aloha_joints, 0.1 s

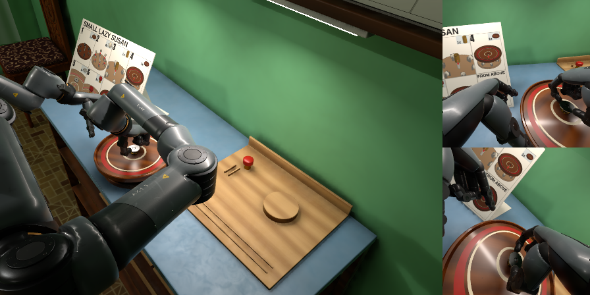R joints 88 6 -75 82 -128 76 -102, 414 258 70, -6 3 -100, 94 34 -4, 16, tips 17 24 108, 26 67 109, 6 45 64, -13 42 57. L joints 56 140 -106 140 12 5 116, 380 385 98, 14 -48 -86, -94 -35 4, 69, tips 17 13 122, 29 -101 125, 6 -44 75, -13 -40 66. Torso joints 629. Base. Camera 126 -526 776, 47 59 -65, 80 -60 4
[0.980, 2.450, -1.858, 2.441, 0.211, 0.087, 2.023, 0.72, 0.017, 0.013, 0.122, 0.029, -0.101, 0.125, 0.006, -0.044, 0.075, -0.013, -0.040, 0.066, 1.541, 0.106, -1.307, 1.436, -2.230, 1.331, -1.774, 0.16, 0.017, 0.024, 0.108, 0.026, 0.067, 0.109, 0.006, 0.045, 0.064, -0.013, 0.042, 0.057, 0.629, 0.000, 0.000, 0.000]

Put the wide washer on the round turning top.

[0.979, 2.449, -1.857, 2.441, 0.211, 0.086, 2.024, 0.72, 0.017, 0.013, 0.122, 0.029, -0.105, 0.123, 0.006, -0.043, 0.075, -0.013, -0.041, 0.066, 1.530, 0.103, -1.317, 1.431, -2.234, 1.319, -1.770, 0.01, 0.018, 0.027, 0.106, 0.026, 0.060, 0.106, 0.006, 0.045, 0.064, -0.013, 0.041, 0.057, 0.629, 0.000, 0.000, 0.000]
